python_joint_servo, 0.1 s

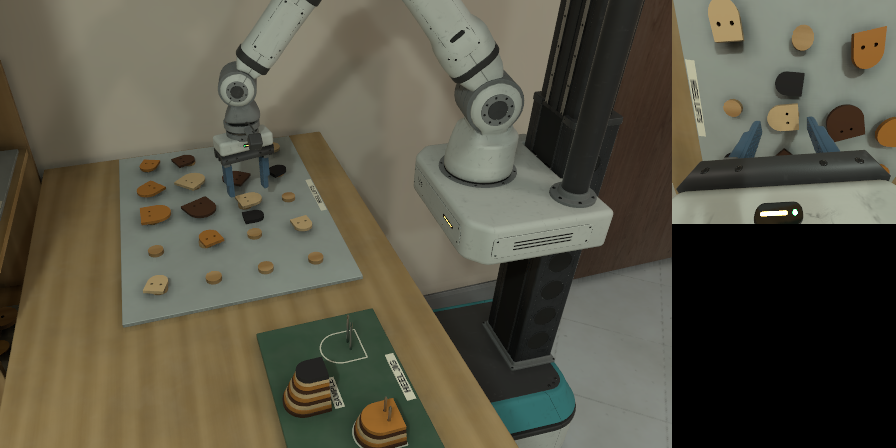R joints 8 31 112 0 37 67, 549 -67 54, 0 0 -100, 97 26 0, 64. Torso joints 455. Base. Camera 630 1005 709, -20 -79 -58, -97 25 0
arm.servo_j([0.138, 0.542, 1.949, 0.006, 0.648, 1.166])
arm.gripper.move(0.064)
torso.move(0.455)
base.move(0.000, 0.000, 0.000)

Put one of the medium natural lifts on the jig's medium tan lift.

arm.servo_j([0.138, 0.567, 1.958, 0.006, 0.615, 1.166])
